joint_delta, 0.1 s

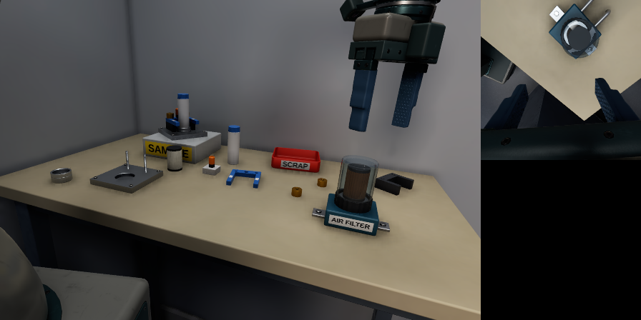R joints 44 17 -17 100 5 64 83, 311 -400 1046, 0 0 -100, 57 -82 0, 78. Torso joints 486. Camera -85 -248 1109, 94 8 -32, 10 -99 4

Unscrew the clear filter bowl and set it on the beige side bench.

R448525460480523500771500
